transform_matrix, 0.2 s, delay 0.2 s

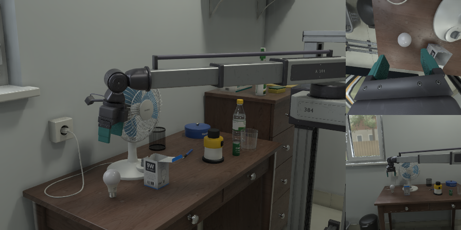R 792 -485 986, 5 -14 -99, -95 -31 0, 76. Camera 1605 379 1331, -78 -58 -23, -60 80 0
matrix: 0.311 -0.949 0.048 0.792 -0.938 -0.314 -0.145 -0.485 0.152 0.000 -0.988 0.986; gripper: 0.076

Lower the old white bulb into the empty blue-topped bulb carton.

matrix: 0.311 -0.949 0.048 0.792 -0.938 -0.314 -0.144 -0.485 0.152 0.000 -0.988 0.939
